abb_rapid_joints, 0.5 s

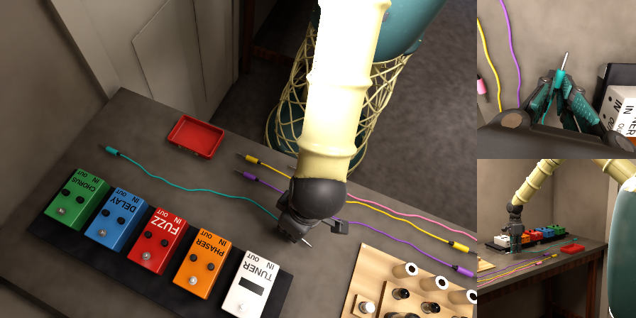R joints 133 -11 11 90 -2 -42 -55, 800 -19 910, 0 0 -100, 95 -31 0, 13. Torso joints 605. Camera 1002 -72 1575, -42 -17 -89, -39 92 1
MoveAbsJ [133.0,-10.7,11.3,90.3,-1.7,-41.9,-55.5], vmax, fine, tool0;
g_MoveTo 13.3;
Set_torso [604.8];

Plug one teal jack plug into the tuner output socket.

MoveAbsJ [134.5,-12.9,7.3,90.8,5.6,-42.6,-43.7], vmax, fine, tool0;
g_MoveTo 0.2;
